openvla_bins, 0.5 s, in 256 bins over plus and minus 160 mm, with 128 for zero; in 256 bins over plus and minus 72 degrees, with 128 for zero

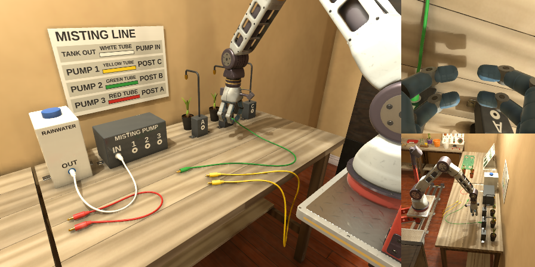R 124 -52 978, -1 90 44, -57 36 -74, 21, tips 18 -19 131, 18 18 130, -18 18 130, -18 -19 131. Base. Camera 443, -2 -91 -42

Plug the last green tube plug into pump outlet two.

65 170 45 127 80 106 42 128 128 128 128 128 128 128 128 128 128 128 128 128 128 128
